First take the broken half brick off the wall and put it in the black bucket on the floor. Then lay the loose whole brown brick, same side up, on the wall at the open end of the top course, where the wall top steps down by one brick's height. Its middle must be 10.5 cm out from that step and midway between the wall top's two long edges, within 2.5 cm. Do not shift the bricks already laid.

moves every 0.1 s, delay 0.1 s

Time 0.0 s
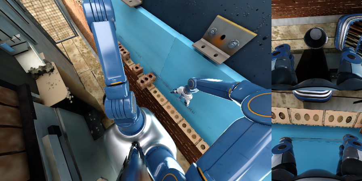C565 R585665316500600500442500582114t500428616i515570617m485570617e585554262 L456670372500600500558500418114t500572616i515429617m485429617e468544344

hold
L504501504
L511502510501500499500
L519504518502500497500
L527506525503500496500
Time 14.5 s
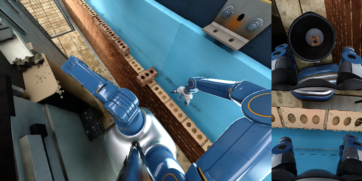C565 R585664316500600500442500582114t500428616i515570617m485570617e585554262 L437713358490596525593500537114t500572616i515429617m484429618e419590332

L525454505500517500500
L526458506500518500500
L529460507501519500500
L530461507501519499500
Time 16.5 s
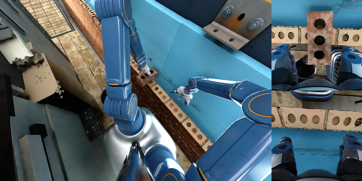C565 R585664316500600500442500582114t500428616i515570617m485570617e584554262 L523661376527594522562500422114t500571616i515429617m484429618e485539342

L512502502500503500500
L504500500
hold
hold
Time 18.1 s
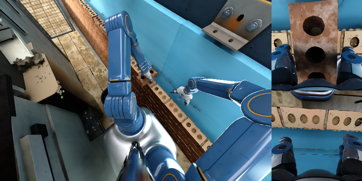C565 R585664316500600500442500582114t500428616i515570617m485570617e585554262 L526681378527594521560501420114t500571616i515429617m485427617e482559355

Lt500499500i500503500m499503500
Lt500492500i500508500
Lt500488500i500511500
Lt500489499i500511499
Lt500490499i500510499
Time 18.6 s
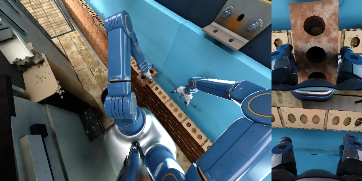C565 R585664316500600500442500582114t500428616i515570617m485570617e585554262 L526681378527594522560501420107t500563617i515438618m485429618e482559355

Lt500489500i500511500
Lt500488500i500512500
Lt500488500i501500500
Lt500498500i500503500m500504501
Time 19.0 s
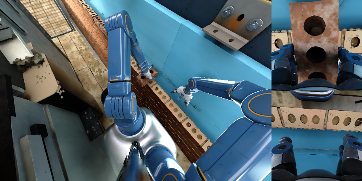C565 R585664316500600500442500582114t500428616i515570617m485570617e585554262 L526681378527594522560501420094t500554616i515446617m485429618e482559355

Lt500491500i500509500m500511503
Lt500484500i500517500m499517505
Lt500482499i500517500m499517505
Lt500481498i500520499m499512501
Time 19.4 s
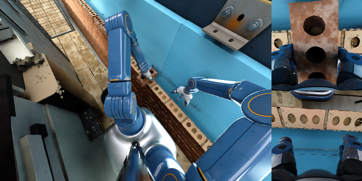C565 R585664316500600500442500582114t500428616i515570617m485570617e585554262 L526681378527594521560501420088t500552616i515445617m485437620e482559355

Lm499508501
Li500521499m499506500
hold
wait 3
Lm499502501
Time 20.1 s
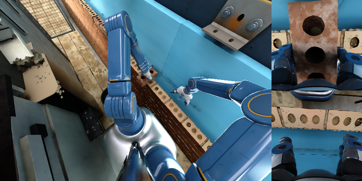C565 R585664316500600500442500582114t500428616i515570617m485570617e585554262 L526681377527594521560501420088t500552616i515444617m486439620e481559355

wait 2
Lt500490500i500512501m500502501
Lt500499500i500501500m500501500
Lt500501500i500499500m500501500
Lt500502500i500499500m500500501
Lt500502500i500499500m500499501
Lt500502500i500498500m500498501
Lt500512500i500493501m499496500
Lt500516500i500493501m499494499
Lt500513500i500493501m498494498
